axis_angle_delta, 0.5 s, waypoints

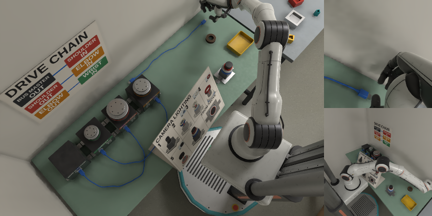R 597 -574 47, 17 4 -98, 95 -26 16, 16, tips 24 40 155, 25 93 156, 9 62 105, -14 57 94, -30 56 85. Base. Camera 233 398 1245, 20 -27 -94, -82 -57 -1

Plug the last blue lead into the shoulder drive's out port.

position: 0.8 1.5 -2.6; rotation: 0.03 -0.36 0.93 2.8; gripper: 1.6; thumb: 0.0 0.0 0.0; index: 0.0 0.0 0.0; middle: 0.0 0.0 0.0; ring: 0.0 0.0 -0.1; little: 0.0 0.0 0.0
base: 0.0 0.0 0.0
